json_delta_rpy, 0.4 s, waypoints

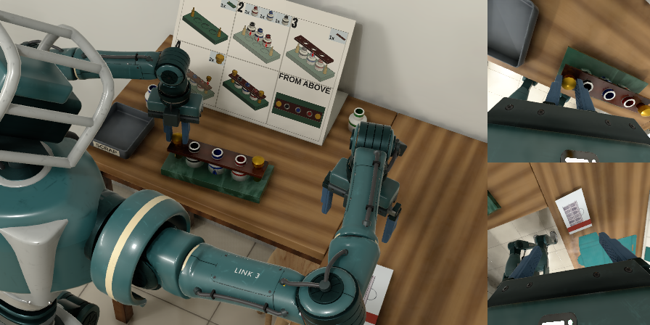R 361 -448 242, 0 0 -100, 0 -100 0, 110. L 471 27 88, 0 0 -100, 37 -93 0, 26. Base. Camera -505 -719 1412, 56 33 -76, 53 -85 2

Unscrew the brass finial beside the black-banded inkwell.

{"right": {"position": {"x": 0.0, "y": 0.1, "z": 0.0}}, "left": {"rotation": {"roll": 0.0, "pitch": 0.0, "yaw": 36.2}, "grip": 0.19}, "base": {"forward": -0.2, "left": 0.1, "turn_left": 0.0}}
